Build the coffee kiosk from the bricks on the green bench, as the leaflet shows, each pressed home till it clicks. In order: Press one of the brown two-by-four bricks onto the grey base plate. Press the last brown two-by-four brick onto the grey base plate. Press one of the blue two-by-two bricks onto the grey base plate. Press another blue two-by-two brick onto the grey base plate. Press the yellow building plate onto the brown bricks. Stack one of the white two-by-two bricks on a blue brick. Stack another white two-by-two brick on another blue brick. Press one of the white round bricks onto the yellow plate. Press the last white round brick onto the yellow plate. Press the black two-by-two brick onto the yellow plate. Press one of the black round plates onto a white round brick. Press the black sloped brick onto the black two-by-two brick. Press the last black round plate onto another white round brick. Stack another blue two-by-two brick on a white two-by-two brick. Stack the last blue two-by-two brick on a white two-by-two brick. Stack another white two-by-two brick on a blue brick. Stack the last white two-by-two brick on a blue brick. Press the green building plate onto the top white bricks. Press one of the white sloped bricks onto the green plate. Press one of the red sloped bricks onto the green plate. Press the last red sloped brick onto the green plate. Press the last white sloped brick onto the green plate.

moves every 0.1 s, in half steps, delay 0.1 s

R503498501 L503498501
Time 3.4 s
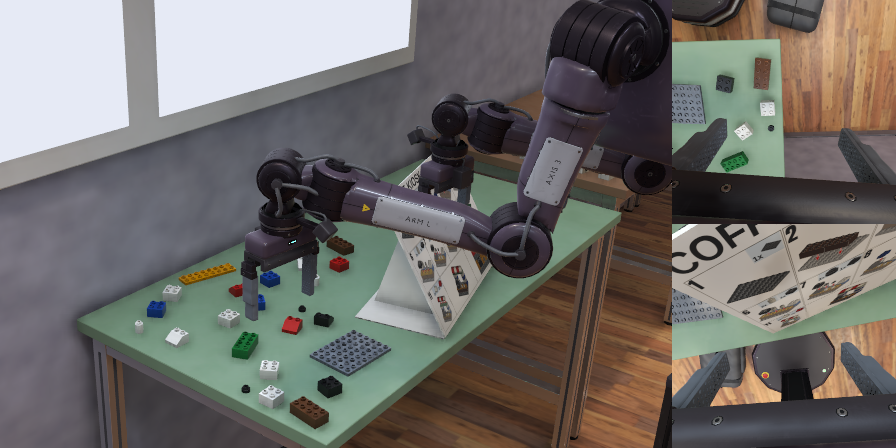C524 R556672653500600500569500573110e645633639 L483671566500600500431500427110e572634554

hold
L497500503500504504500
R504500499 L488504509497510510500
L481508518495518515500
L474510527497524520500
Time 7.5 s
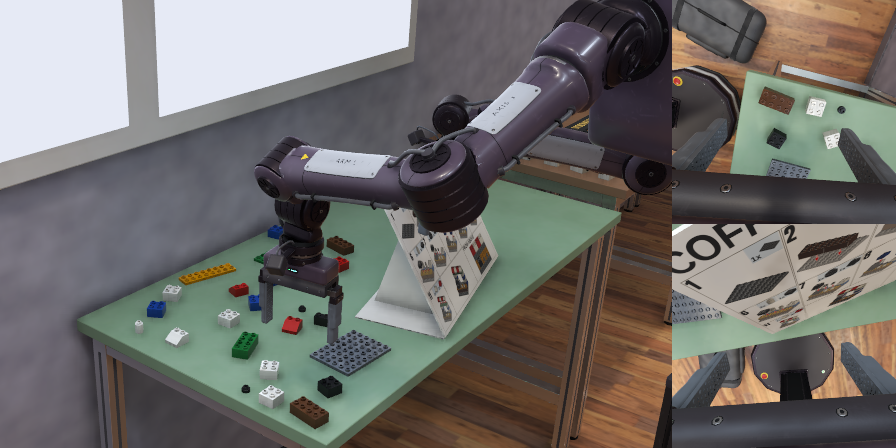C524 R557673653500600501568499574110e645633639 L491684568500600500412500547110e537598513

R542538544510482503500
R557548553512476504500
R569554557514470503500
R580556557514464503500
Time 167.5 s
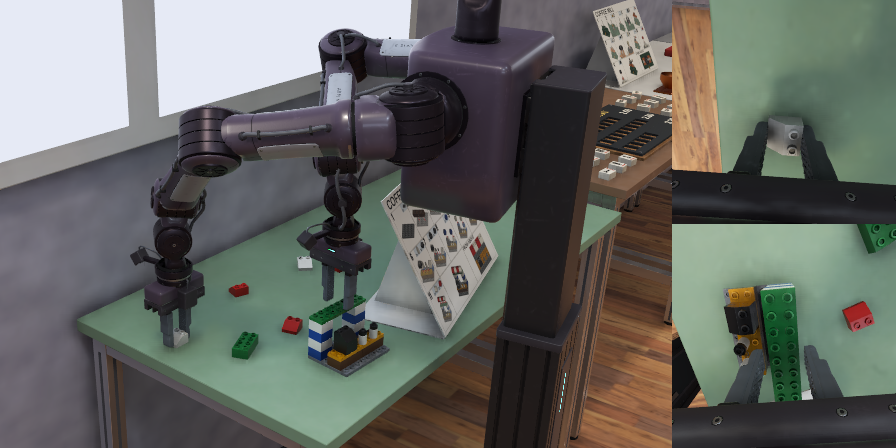C524 R507703627500600500424500565032e508601693 L430727627500600500561500579031e456608576

hold
R503500501
R503504501
R503506501
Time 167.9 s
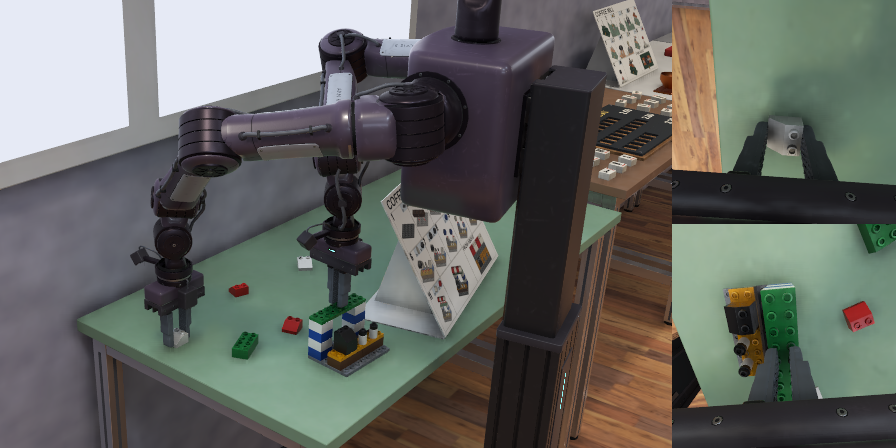C524 R507703627500600500424500565011e508601693 L430727627500600500561500579031e457608576

R503508501
R503510501
R503516501
R503522501
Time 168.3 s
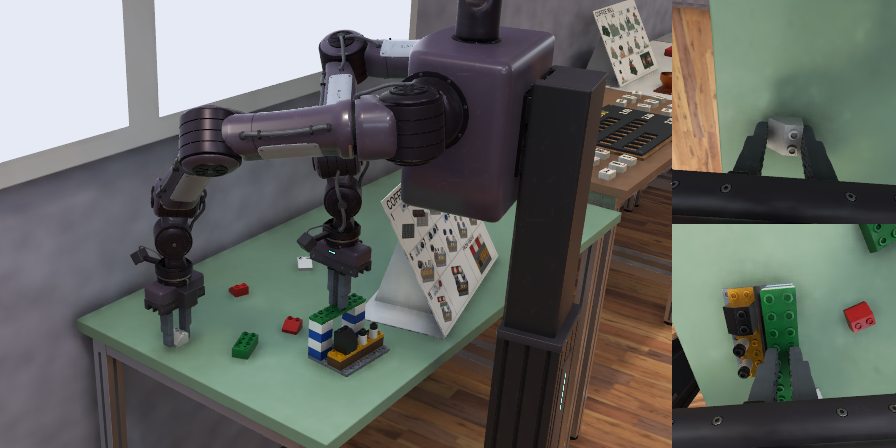C524 R507704627500600500424500565011e508602692 L431726627500600500561500579031e456608577

R503524501
hold
hold
R503508501
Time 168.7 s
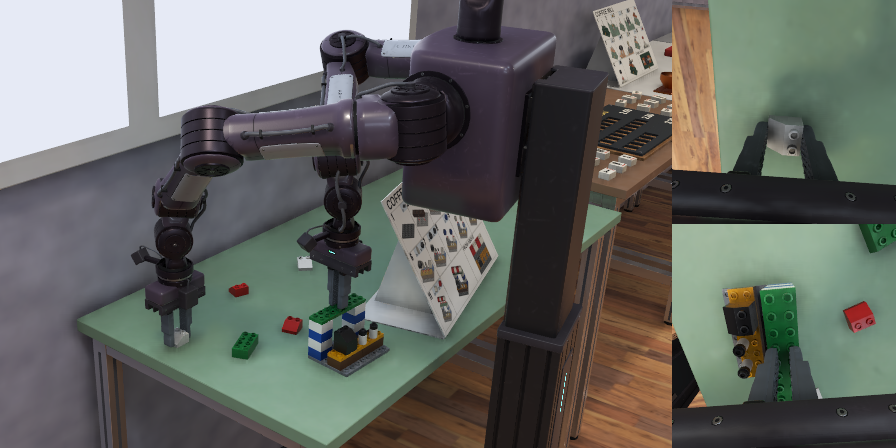C524 R507704627500600500424500565011e508602692 L431726627500600500561500579031e457608577

R503490501
R503468501
R502448504e502466508
R492442512500502500500e505458520 Le501502506
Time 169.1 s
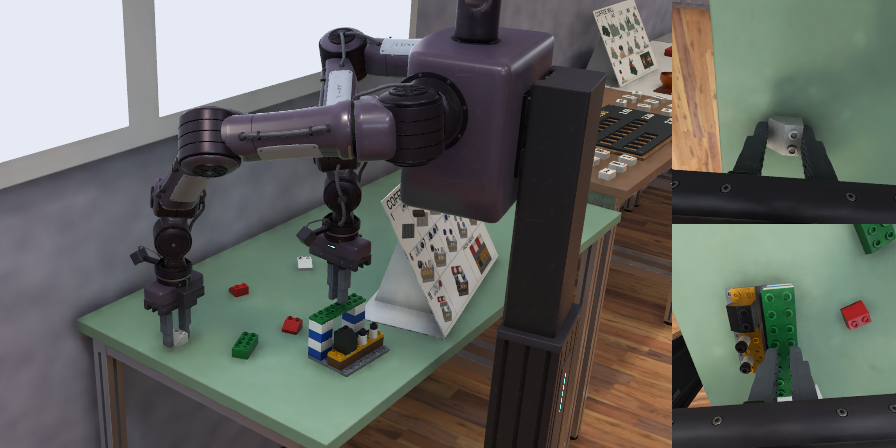C524 R507699627500600500424500565011e508601693 L430727627500600500561500579031e456608577

R479444525500504500534 L504498500
R456464544500506500500
R440488561500510500500
R433514570500512500500
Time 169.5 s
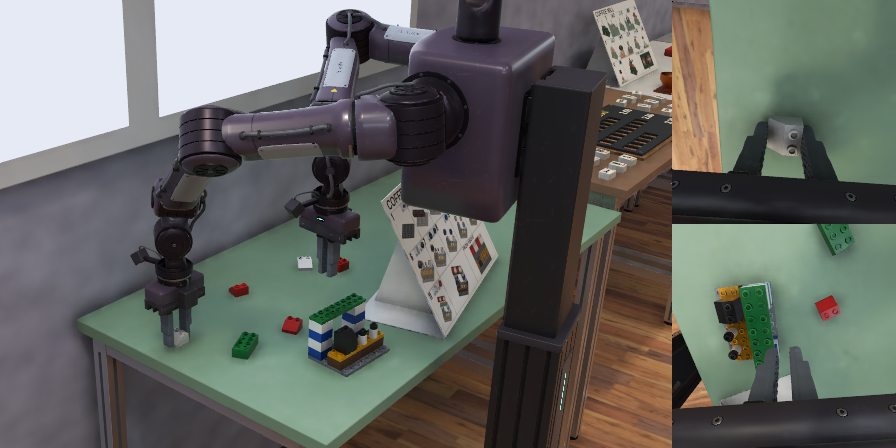C524 R500690634500600500427500568011e510593699 L431726627500600500561500579031e457608577

R431532571500510500500 L503496501
R431542571500510500500e513512529 L506480499500498500500
R430546569500510500500e508512518 L511464499500494500500
R430548569501510502500 L530456497500484500500
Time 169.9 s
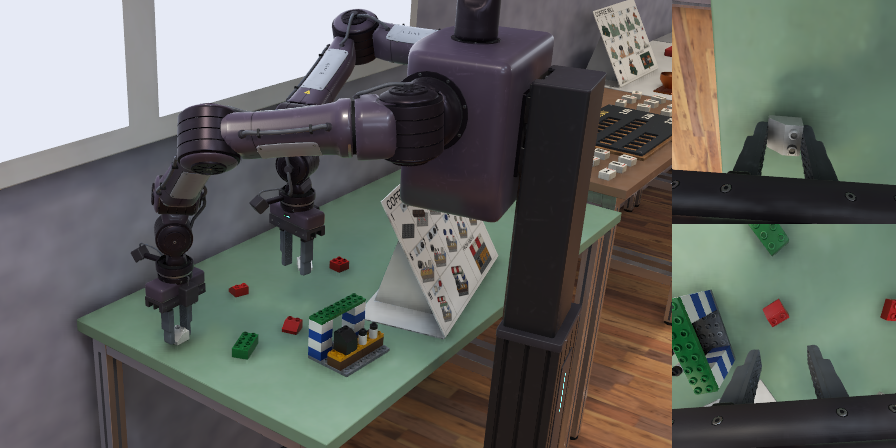C524 R484697650501600500433501574045e514594708 L431724627500600500560500580031e456607576

R433550570501510502500 L552458498500472500500
R431550571501512502500 L576458498500458500500
R430548569501512502500 L593458497498448501500
R432548568501510502500e490528478 L600458498498442501500
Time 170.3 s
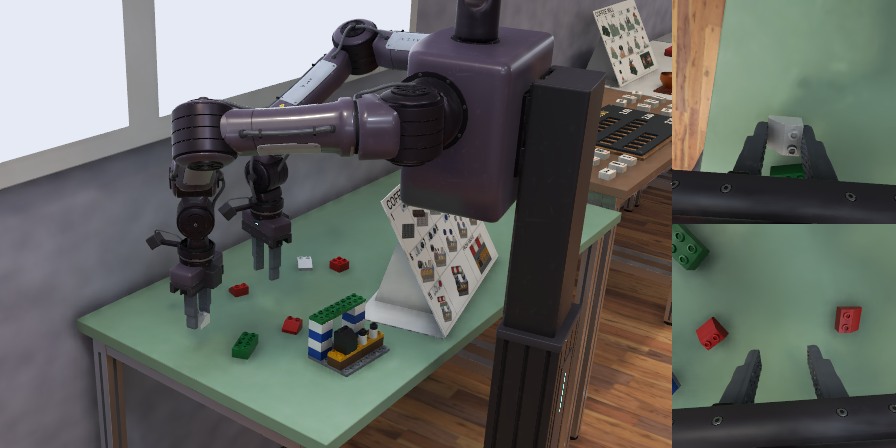C524 R469709666501600500439500579045e515600710 L444715627500600500538500593031e456602568

R437548564499508503500 L602460497499440498500
R450538549499508503500 L602462497499440498500e501500488
R468528532 L603464499500440500500e500502496
R485514516500502500500 L603468499500442500500e499506503
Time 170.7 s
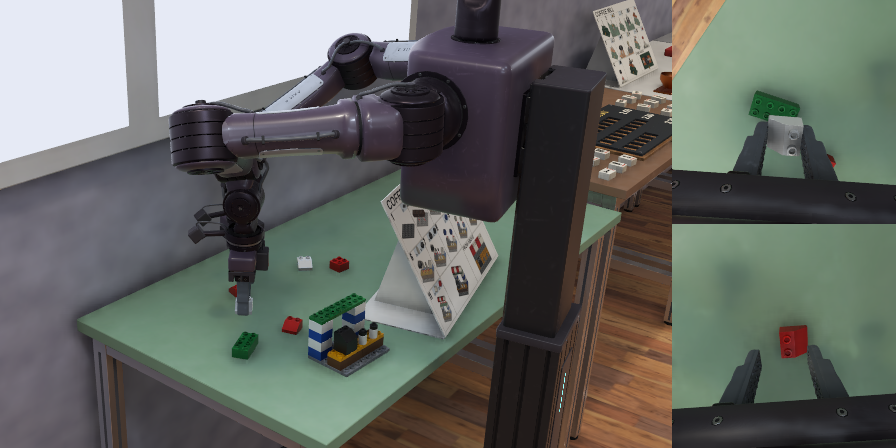C524 R456718679500600500444500583045e513606705 L466706626499600500493500600031e456602561

L604472496499442498500e499512512
L603476499499440498500e497510528
L601484500499440498500e494496545
L594492499500444500500e497502552
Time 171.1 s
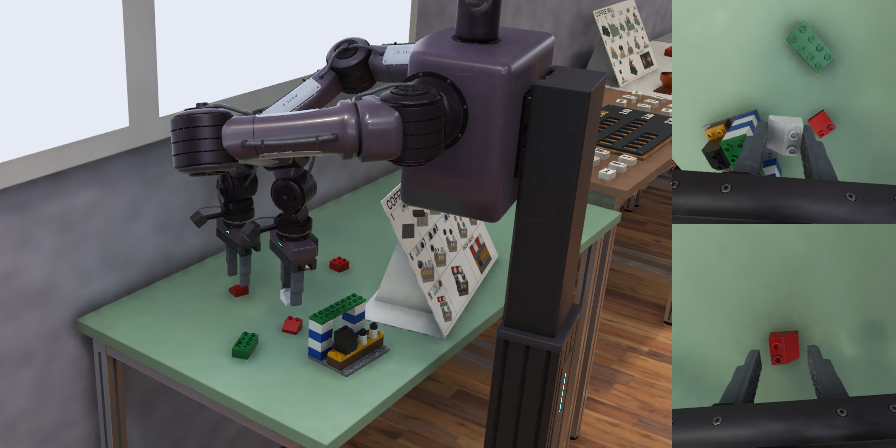C524 R455720680500600500444500583045e512608704 L488700625500600500451499587031e456604564

R503498503 L583500499500452500500e498504554
L564508500499464498500e502500552
L539514498499478498500e501502530
L517508499500490500500
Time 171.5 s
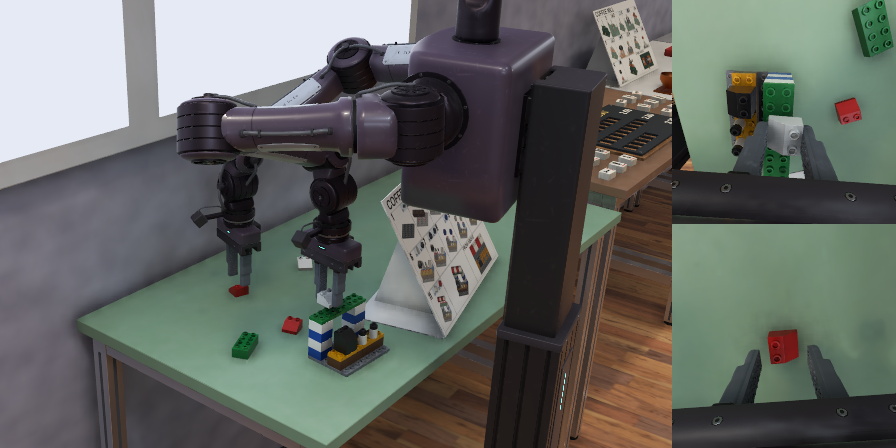C524 R455720680500600500444500583045e512608704 L503701624500600500426500567031e456604576

L506502499500496500500
hold
hold
hold
hold
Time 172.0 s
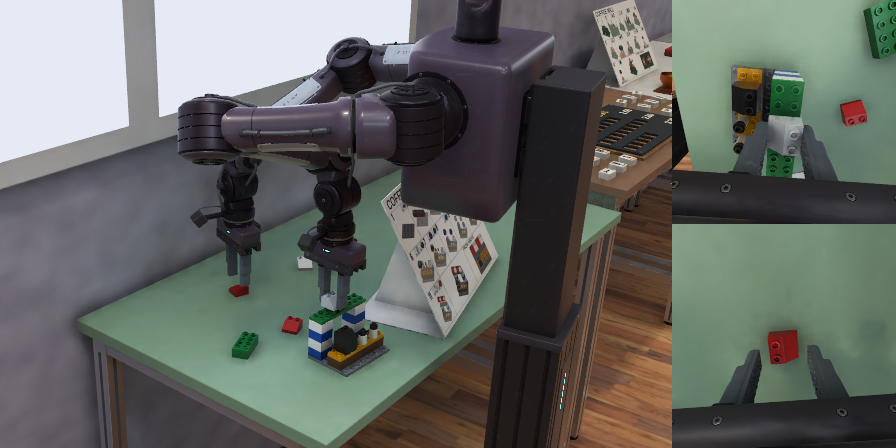C524 R455720680500600500444500583045e512608704 L505702624500600500424500565031e456604578

hold
R502514499 L502502499
R502528499 L502506499
R503532501 L502506499
R503526501501500502460 L502504499
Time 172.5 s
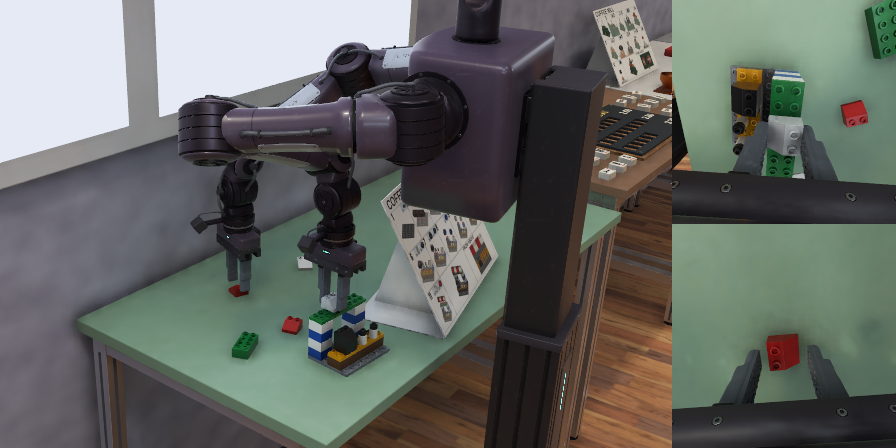C524 R455724680500600500444500583045e512610702 L504703624500600500424500565031e456605577

R502514499501500502460 L502504499
R502504499500500500460 L502504499
L502510499
R504498500500500500464 L502516499
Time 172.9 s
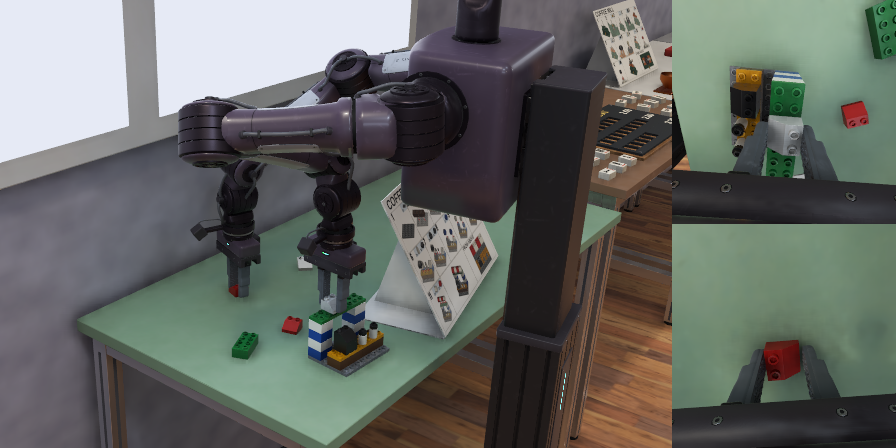C524 R455727680500600500444500583031e512613701 L504703624500600500424500565031e456605577

L502514499
hold
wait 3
L502504499
L502500499500500500510
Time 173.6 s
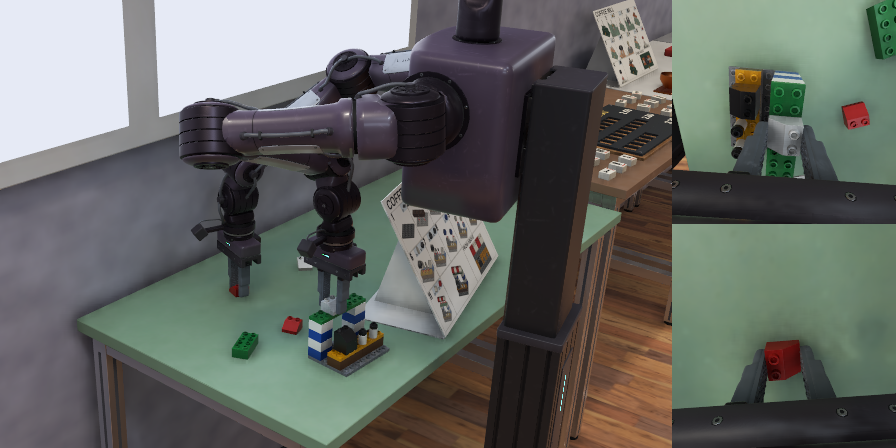C524 R455727680500600500444500583031e512613701 L504704624500600500424500565031e456606577

hold
hold
hold
L504498500
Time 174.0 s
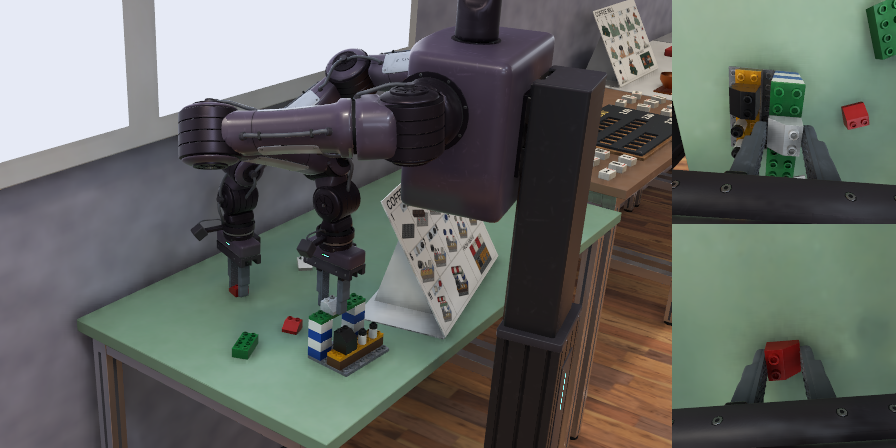C524 R455727680500600500444500583031e512613701 L504704624500600500424500565040e456606577

L504498500
L502496499
L499478498
L495460498500504500500
L480460496500512500500
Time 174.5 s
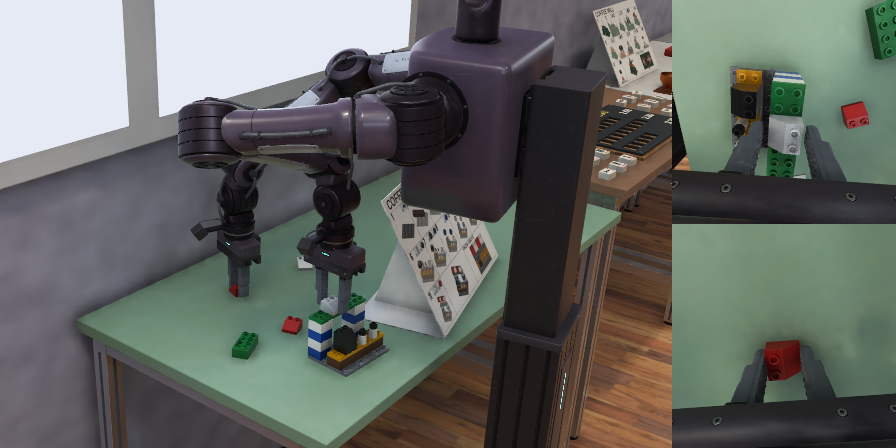C524 R455727680500600500444500583031e512613701 L504702624500600500424500565041e456605577

R502496499 L463468491500520500504
R503480497500496500500 L440478484500532500500
R507462492500488500500 L422488478500542500500
R520456477500462500500 L411498475500546500500e509472434
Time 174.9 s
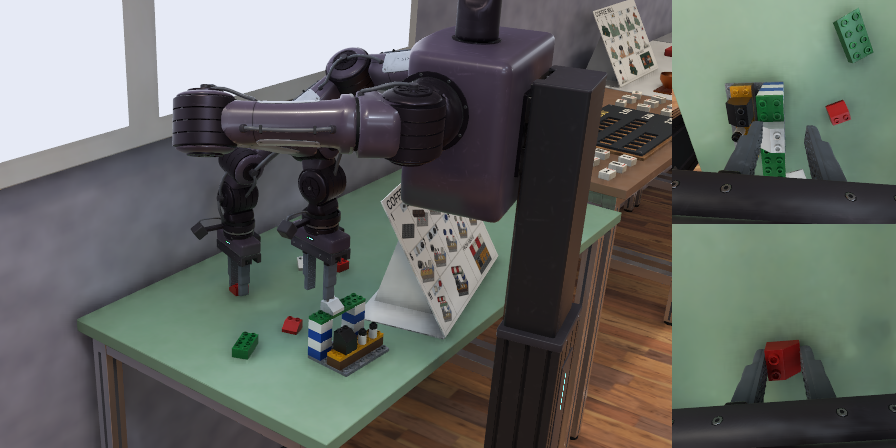C524 R455725680500600500443500582031e512612702 L496695622500600500435500576043e456598568

R534456458500434500500 L407502474501548502500
R542456448500418500500e494446496 L405506475501550502500
R544456442500408500500e491440484 L405510475498552501500
R547460439500404500500e490440478 L405512475498552501500
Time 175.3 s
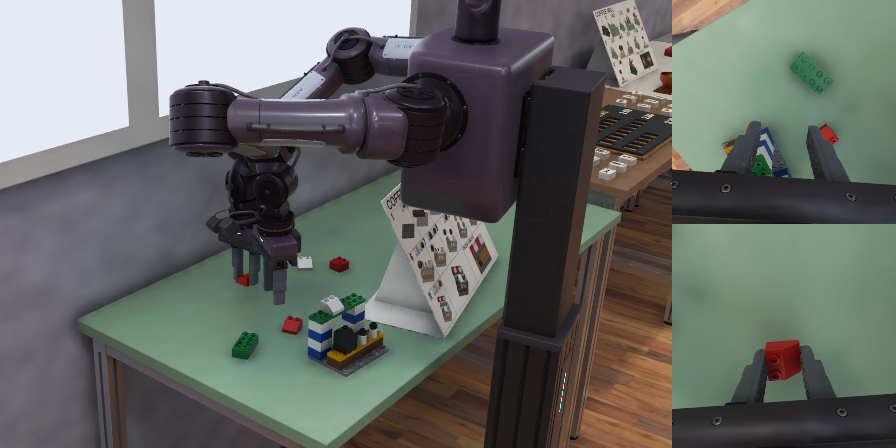C524 R461715672500600500414500550031e512601704 L475696617500600500467500594045e458593553

R548462441500406500500 L406512477501550502500
R546460442500406500500 L404512478501550502500
R545462440500404500500 L408514476500550500500e501510497
R546464442500404500500e496466471 L418512480500544500500e501516497
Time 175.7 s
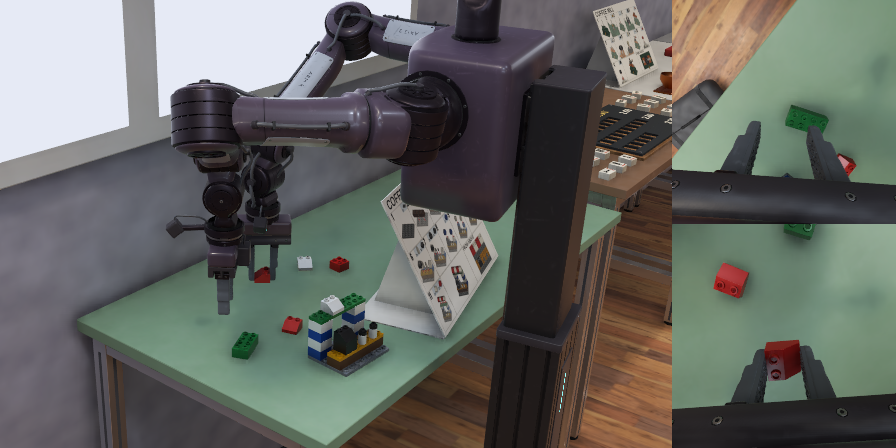C524 R470707658499600500402499480031e510588699 L453699612500600500504500600045e459591549

R547466439499406498500 L434512482501536502500
R547466439499406498500 L456508489501526502500
R548468441500404500500e497480469 L475506494499516503500
R546474442500404500500e497486469 L490502498
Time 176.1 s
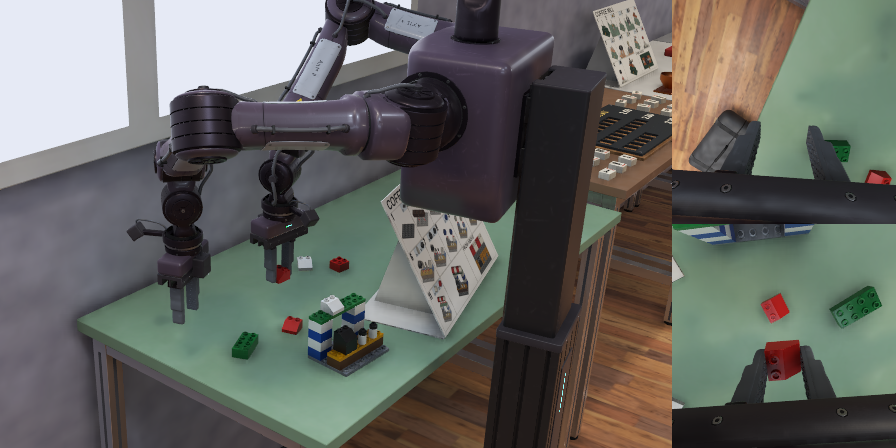C524 R479699644500600500441500419031e509579692 L438702608501600500532500595045e459593549

R546478442500404500500e496492467
R545482440500404500500e494500468 L502498499500500500500
R547488439500406500500e492508468
R546498442500406500500e490520469
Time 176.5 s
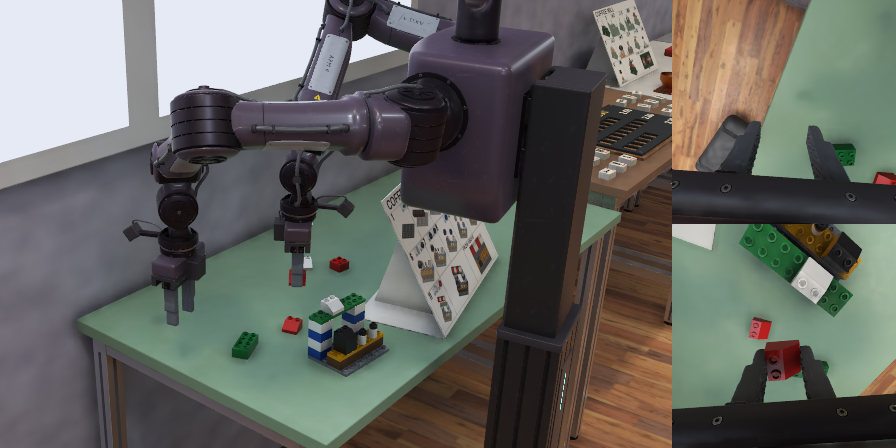C524 R488694631500600500510500401031e509577685 L436702608500600500535500594045e459593549

R545506444498410501500e489534472
R535518456498428501500e489546476
R522528472500452500500e490554487
R511532486500476500500e492556497
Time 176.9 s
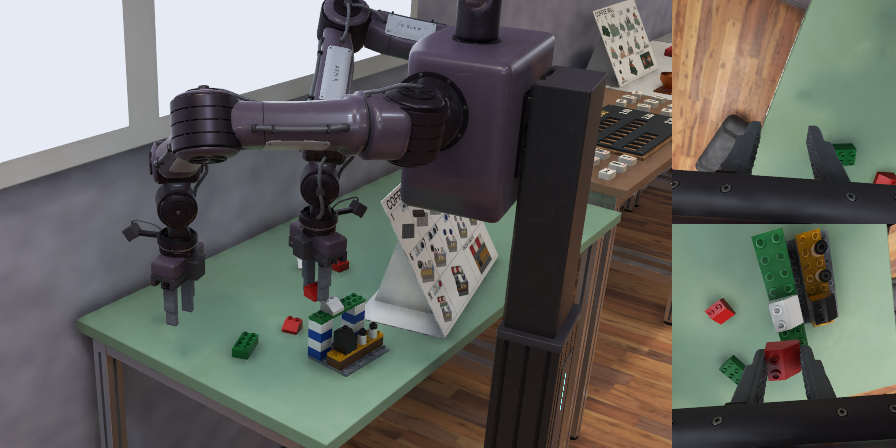C524 R497696618500600500568500427031e506584679 L436702608500600500535500594045e459593549

R505530496e495550509
R503518501
hold
R503498501
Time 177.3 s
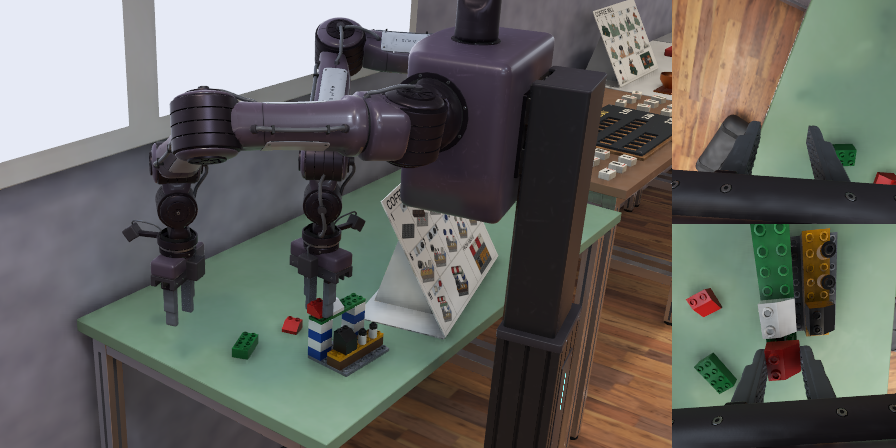C524 R498702617500600500576500435031e505594679 L436702608500600500535500594045e459593549

hold
L503498501
hold
hold
R504498505e500506509
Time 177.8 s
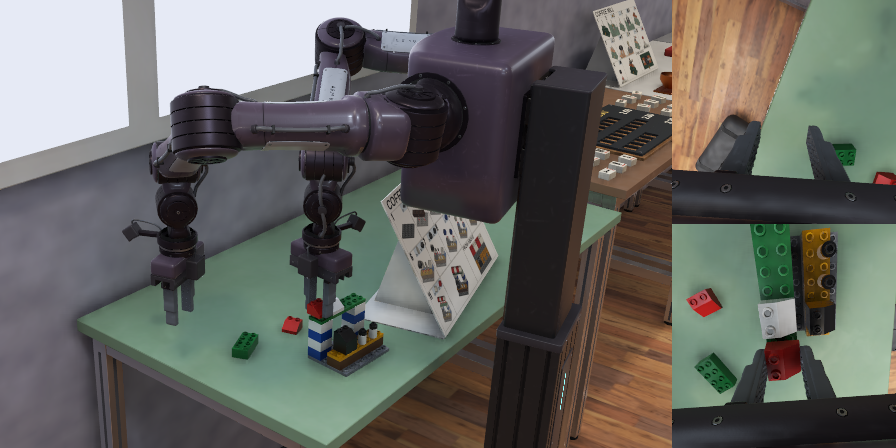C524 R498702617500600500576500435031e505593679 L436702608500600500535500594045e459593549

R506498508e500514515
R508500507e500518515
R507502506e501518511
R504502505
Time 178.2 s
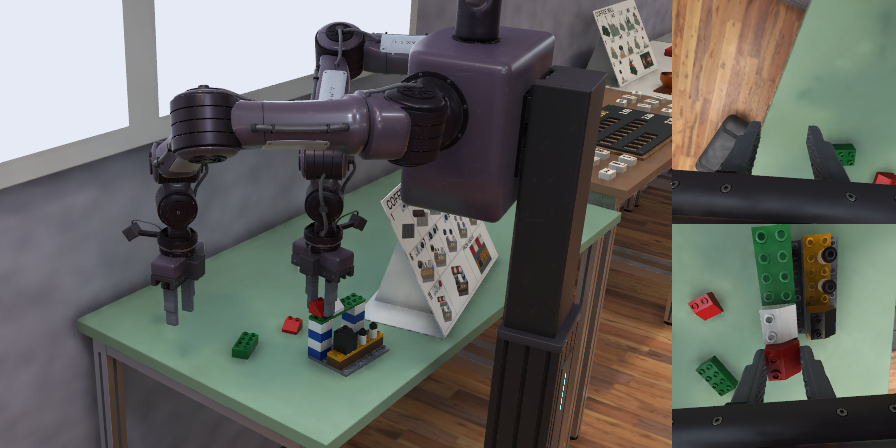C524 R499702618500600500576500435031e505596681 L436702608500600500535500594045e459593549

R502504504
R503504501e502510504
R502504499e501518502
Re502520508
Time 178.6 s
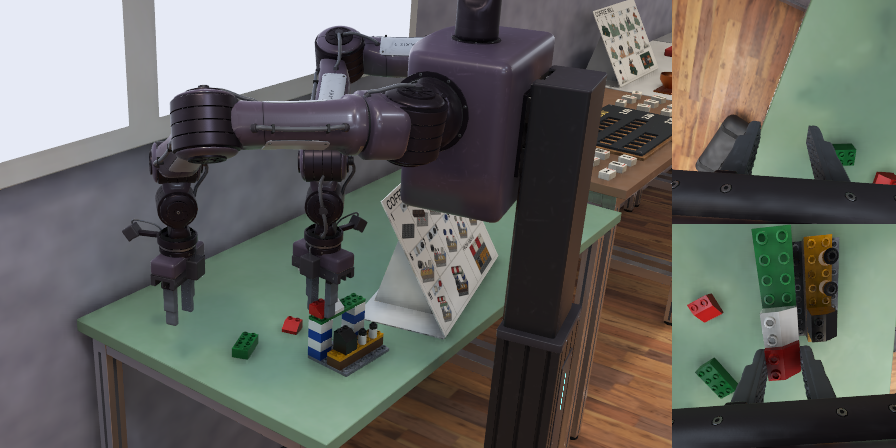C524 R499703618500600500576500435031e505598682 L436702608500600500535500594045e459593549

R503504501
R503510503
R503516503
R503518503
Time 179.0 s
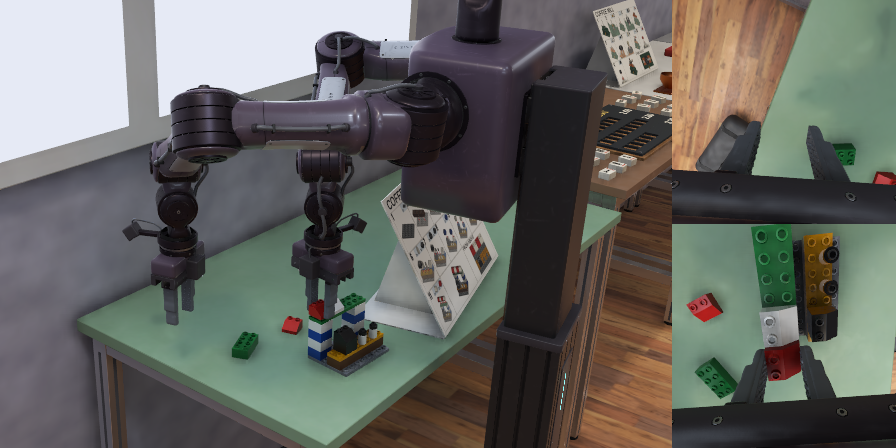C524 R499703618500600500576500435031e505601683 L436702608500600500535500594045e459593549

hold
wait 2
R503504501
R503500501502500499510
hold
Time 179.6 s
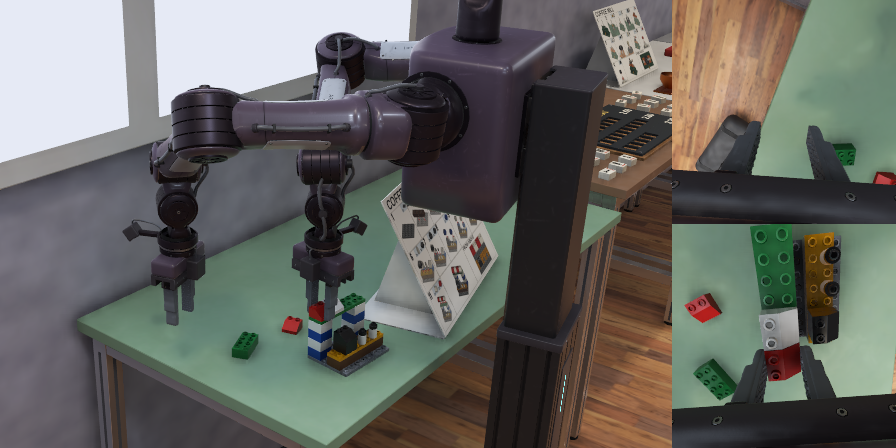C524 R499704618500600500576500435031e506601683 L436702608500600500535500594045e459593549

hold
R503498501500500500500
R504494500
R503478501
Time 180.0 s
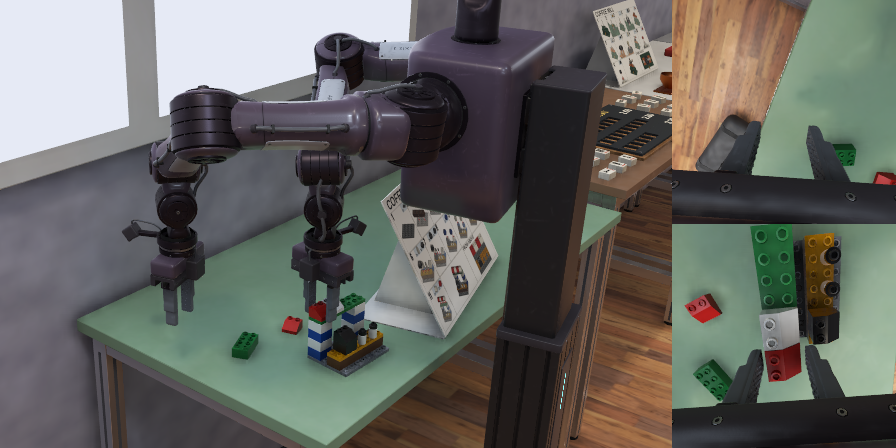C524 R499705618500600500576500435041e505601683 L436702608500600500535500594045e459593549

R502462504
R501460517500504500500
R499466536500508500504
R495478562500512500500
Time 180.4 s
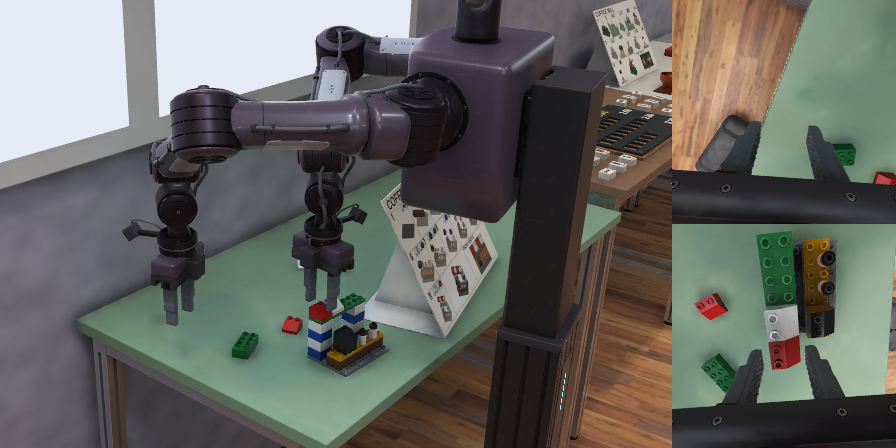C524 R499698619500600500575500434041e506598685 L436702608500600500535500594045e459593549

R493490585500516500500 L504500505
R490500599500520500500 L514506511
R488508600500520500500 L526512519
R490518599500520500500 L548516533
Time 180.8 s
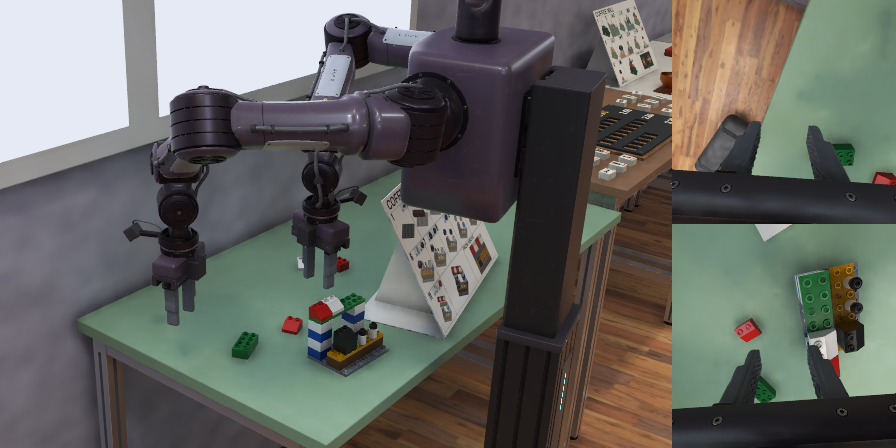C524 R497695636500600500566500425045e511595701 L437703609500600500534500594045e459593550

R490524599500520500500 L568520548
R491528601500520500500 L579524556
R491532601500520500500 L580526560
R490536599500520500500 L583528561e490522564
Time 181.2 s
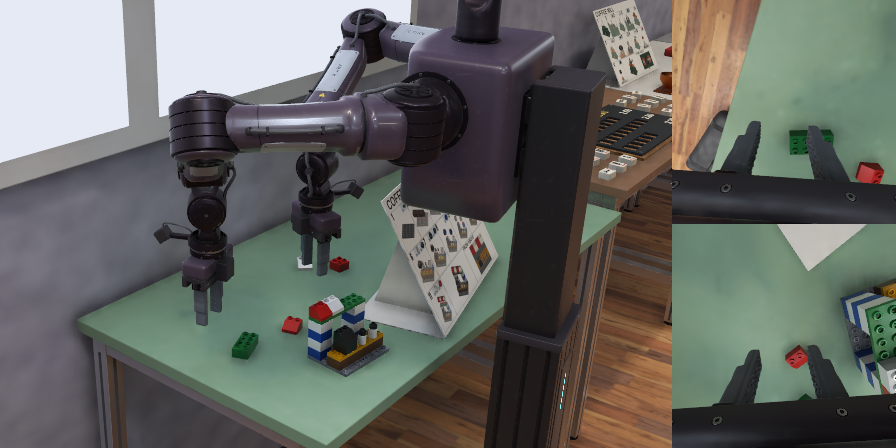C524 R495700658500600500554500416045e520595718 L450708618500600500534500594045e457597556

R488536600500520500500 L583528561
R488536600501522502500 L583528561
R489536597501522502500 L580526560
R489534597500520500500 L579524556
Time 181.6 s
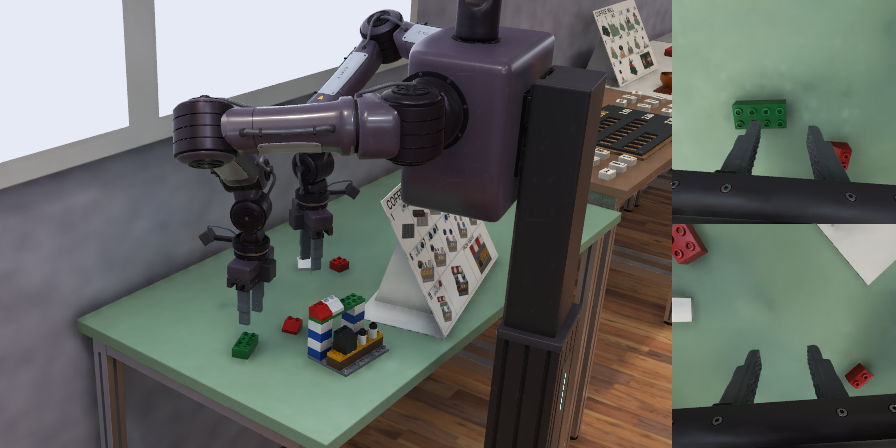C524 R492709680500600500540500408045e531598729 L468714631500600500534500594045e456603571

R488532600500520500500 L572520553
R489530595500520500500 L554516537
R490526588500518500500e531524519 L532510523
R491518568503514501500e524524513 L516504510
